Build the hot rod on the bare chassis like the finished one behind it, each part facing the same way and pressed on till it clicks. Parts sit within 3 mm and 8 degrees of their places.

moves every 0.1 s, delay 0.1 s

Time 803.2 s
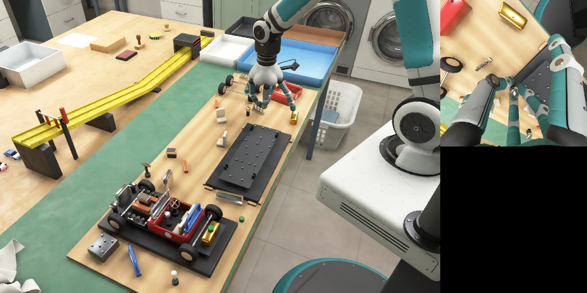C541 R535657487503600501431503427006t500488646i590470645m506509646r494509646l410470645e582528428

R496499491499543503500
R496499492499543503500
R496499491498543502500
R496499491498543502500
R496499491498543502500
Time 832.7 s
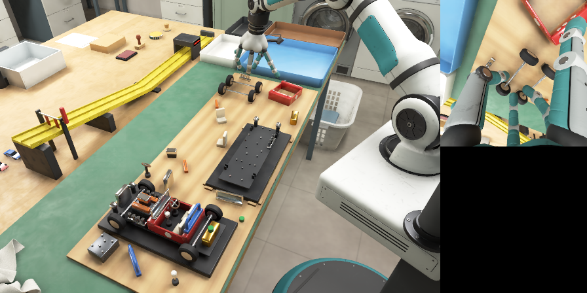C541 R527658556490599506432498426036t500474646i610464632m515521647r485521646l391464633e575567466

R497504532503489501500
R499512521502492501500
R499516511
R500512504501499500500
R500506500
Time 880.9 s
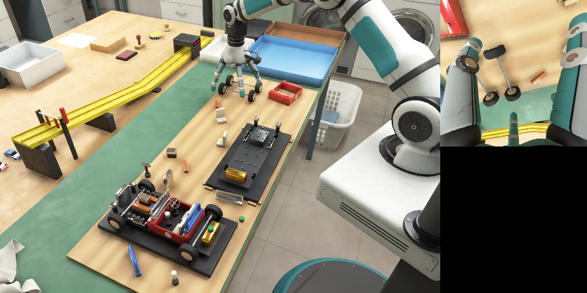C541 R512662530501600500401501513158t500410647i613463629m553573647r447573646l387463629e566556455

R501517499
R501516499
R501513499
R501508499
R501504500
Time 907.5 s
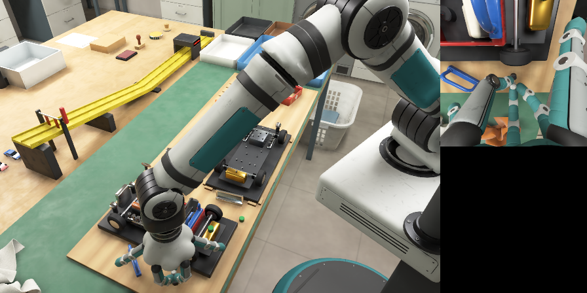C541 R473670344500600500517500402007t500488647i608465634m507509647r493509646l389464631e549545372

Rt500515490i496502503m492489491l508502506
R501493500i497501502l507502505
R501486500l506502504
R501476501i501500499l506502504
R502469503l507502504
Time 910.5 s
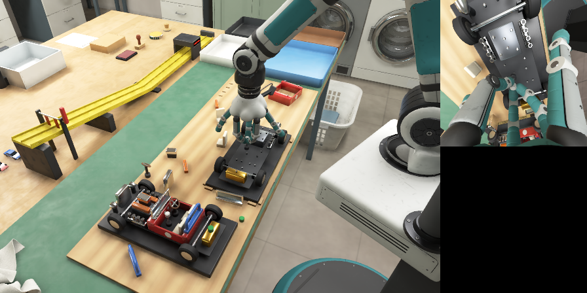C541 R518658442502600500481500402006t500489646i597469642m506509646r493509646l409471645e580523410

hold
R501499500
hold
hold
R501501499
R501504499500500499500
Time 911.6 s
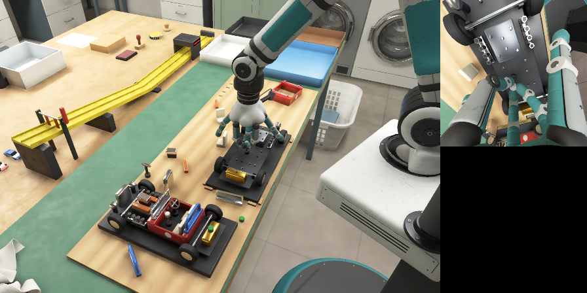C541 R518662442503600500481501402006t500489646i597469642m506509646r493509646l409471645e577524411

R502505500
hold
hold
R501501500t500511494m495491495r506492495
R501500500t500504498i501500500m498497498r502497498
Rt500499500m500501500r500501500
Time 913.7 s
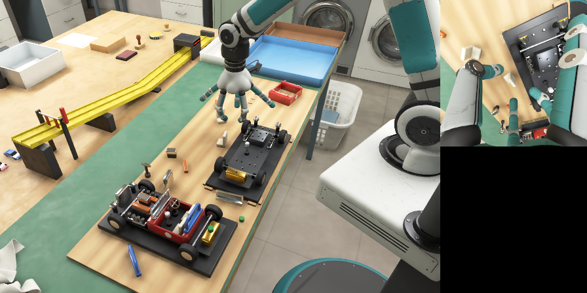C541 R509652471502600500479500402069t500457647i612464630m525534646r475534646l388464630e573529422

R483499553501501501500
R484499553501501501500
R484499553501502501500
R484500553
R485504552501501501500
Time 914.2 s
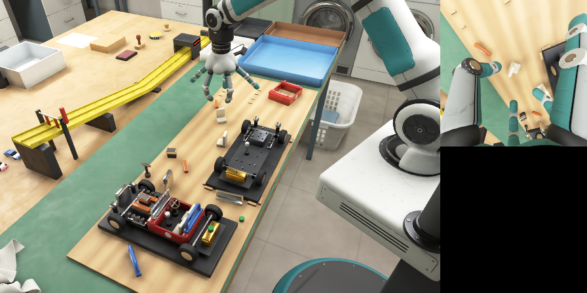C541 R498652503501600500476500403078t500453647i612464630m528538647r472538646l387463629e562546441

R488515544
R491525532501501501500
R496528518
R499525507
R500517500
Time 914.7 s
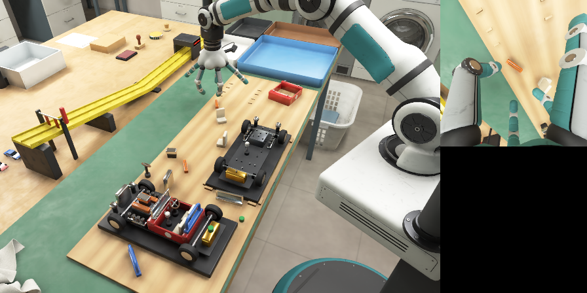C541 R492663521501600500475500403078t500453647i612464630m528538647r472538646l387463629e556563452

R501509499
hold
hold
hold
R501499499
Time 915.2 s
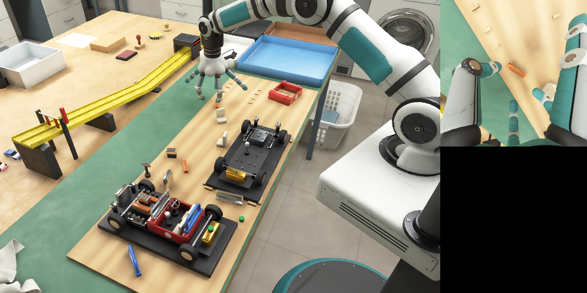C541 R492667521500600501475501403078t500453647i612464630m528538647r472538646l387463629e556564452

hold
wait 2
R502506500t500504500m498497500r502498500
R502512500500501500500t500505500m497496500r503496500
R502517501t500505500m497496500
R501518501t500504500m498496500r502496500
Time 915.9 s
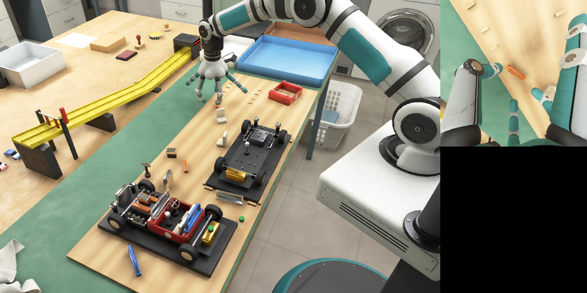C541 R492671521501600501474501404072t500457647i612464630m526536647r474536646l387463629e555565452

R502516500t500504499r501498500
R502512500t500510497i496501503m495493498r505494498l503501503
R502508500t500501500i501500499m499500500r500501500l500500499
R501504500t500497501r500500501
hold
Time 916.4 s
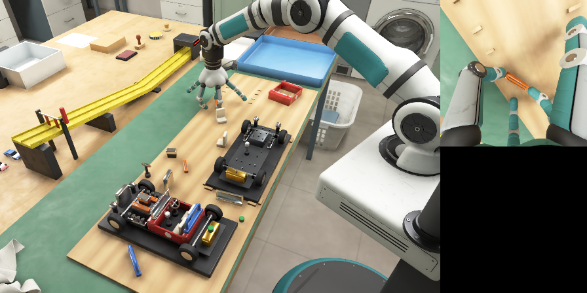C541 R493678521501600501474501404060t500463646i611464631m522531646r477532646l389464631e554569454

R501499499l496499496
Rl496499496
Rm501500500
Rt500502500m500499500r500499500l497499497
Rt500505500m497496500r503496500
Rt500509500m495493500
Rt500505500m497496500
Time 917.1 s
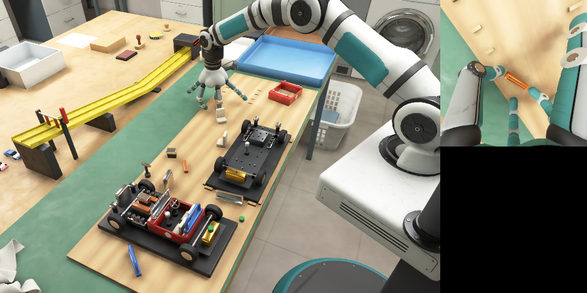C541 R492678521500600501474501403057t500464647i613464629m521529646r478531647l390464632e554569454

Rt500505500m497496500r503496500
Rt500501500m500499500r503496500
Rr503496500
Rt500503499m499498499r501498499
Rt500508497i497501503m496494498r504495498l499500499
Rt500513495i494502505m493490496r506492496l502501502
Rt500513494m493489495r506491496l505502505
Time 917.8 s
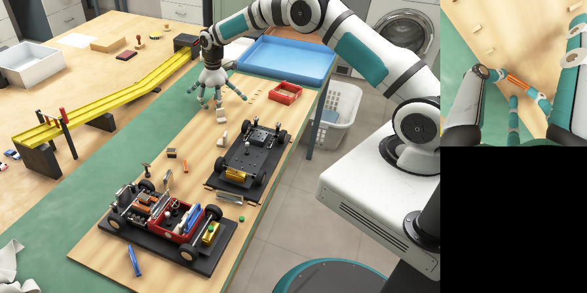C541 R493678521500600501474501404047t500470646i611464631m519528647r482524645l391465633e554569454

R501498500t500512495i494502505m493487495r505493497l506502505
R501493500i494502505l506502505
R501485500i494502505r501499500l505501504
R502475499t500510496i494502504m494485494
R503468496500501500500i493502504
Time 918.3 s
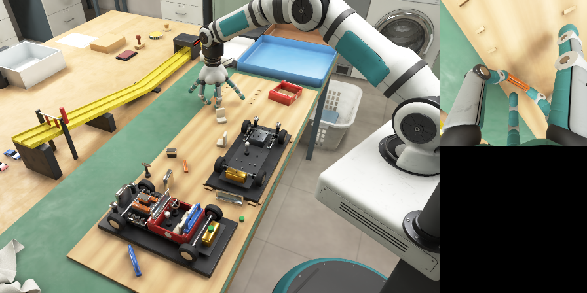C541 R493672521500600501474501404041t500471645i602467638m518529647r487518643l399467639e555566453

R506461489499503500500i493502504l501501501
R510457481500505500500i493502504
R517462467500508500500i493502504
R524471454500511500500
R528483447499512500500
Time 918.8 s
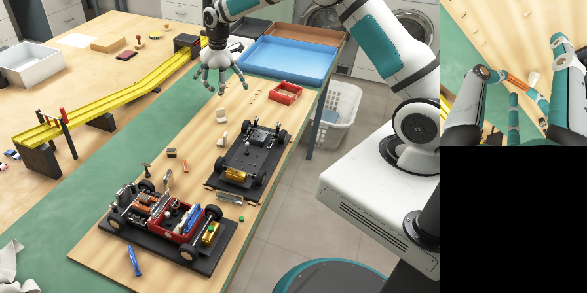C541 R498655510500600501464501407041t500471645i592470644m518529647r487518643l400468640e561551445

R529493444499513500500
R530499444499514500500
R530499444500514500500
R529499444500513500500i498500500
R528500446499512500500
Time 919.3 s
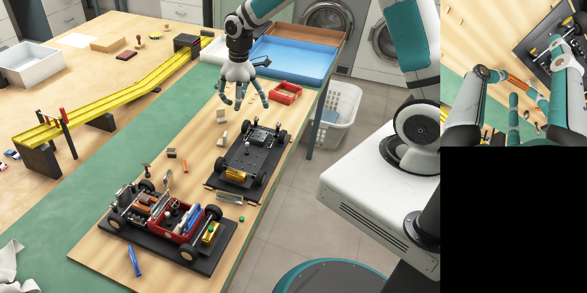C541 R513652480499600502442501418041t500471645i590471645m518529647r487518643l400468640e574530426

R524503453499511500500
R519507463499509500500
R511514479499505500500
R505519492
R502517499t500509497m495484494
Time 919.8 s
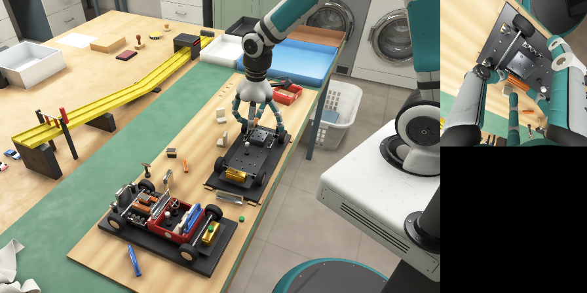C541 R523658460499600501430500428041t500471645i589471645m518529647r487518643l400468640e581524416

R502509501
R502503501
hold
Rt500509496m494487495r499501500
Rm495488496
Rt500508497
Rm494487495
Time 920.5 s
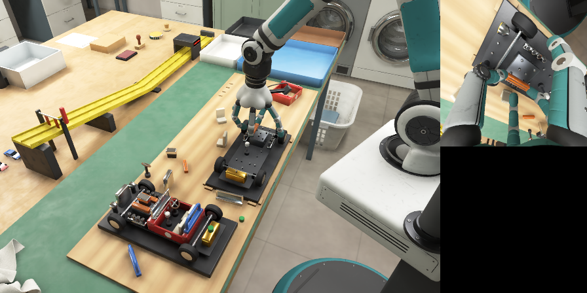C541 R523660461500600501430500428042t500470646i589471645m519528647r486519643l400468640e580525417

Rt500509496m493486494
Rt500510496r501499500
hold
R502501499
R502503499
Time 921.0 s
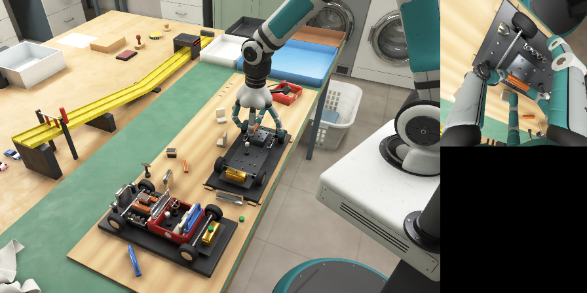C541 R523661460499600501431500428041t500470646i589471645m519528646r487518643l400468640e580525417

R502504500
R502505500m495487495r500501500
R502506500500501501500t500509497
R502506500t500508497m495487496r499501501
R502505499
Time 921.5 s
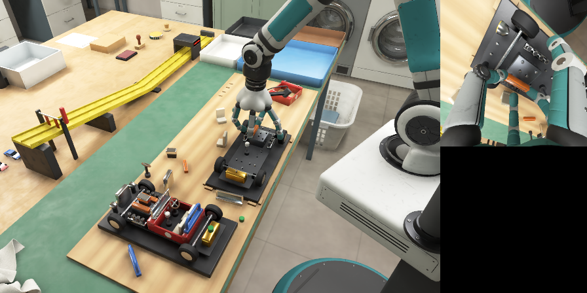C541 R523663461499600501430500429042t500471646i589471645m518528646r487519643l400468640e579526418

R502505499t500509497m495485495
Rm495486495
Rt500508497m496489496r499501500
hold
hold
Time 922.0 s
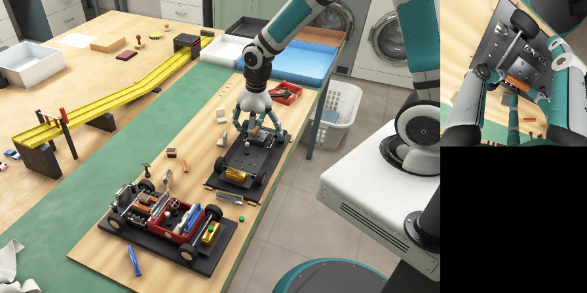C541 R523664460499600501430500429043t500469646i589471645m519528646r485520644l400468640e578526419

Rt500504499m498494499
R501500499t500501500m500500501r501499500
Rt500499500m500501500r501500500
Rm500501500r500501500
Rt500499499m501501499r499501500
Rt500499500i502500499m501501500r498502501l499500499
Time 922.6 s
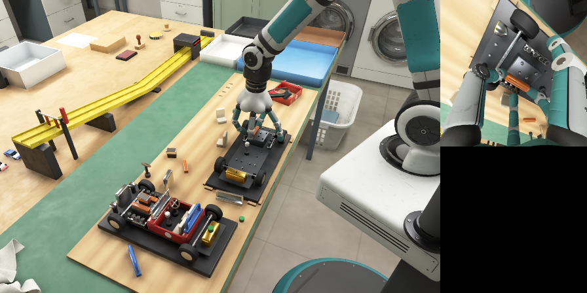C541 R523664460499600501430500429046t500467647i589471645m519529647r485521644l400468640e578526418

Rt500495500i504499498m504504500r495506501l498499498
Rt500494500i514496493r494508502l495498496
Rt500493500i514495492m502502500r495507502l488496490
R502498500t500498500i516495489m500499500r496505501
R502492501i511496491r498503501l491497493
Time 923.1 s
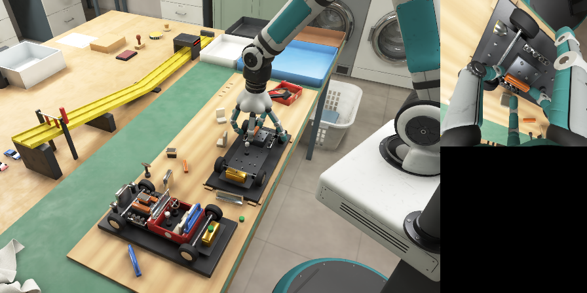C541 R523664460499600501430500429060t500460647i603466637m523532647r479529646l396467637e578526418

R501487501t500502500i508497493l495498496
R501489500t500501500i505499496
R501496500l496499496
Ri502500499l496499496
hold
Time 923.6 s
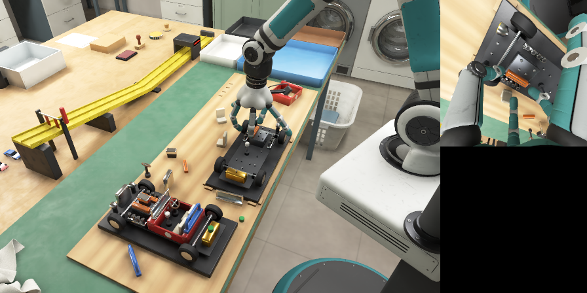C541 R523661460499600501430500429059t500462646i612464629m522531647r478530647l391465633e580525417

R502498500t500501500m499499500r501499500l496498496
R502491500t500505500m497496500r502496500
R499485499500499500500
R488485494500498499500t500504499m498497499r502497499l497499497
R474489488499497498500t500511496i497501502m494491497r507491497l499500499
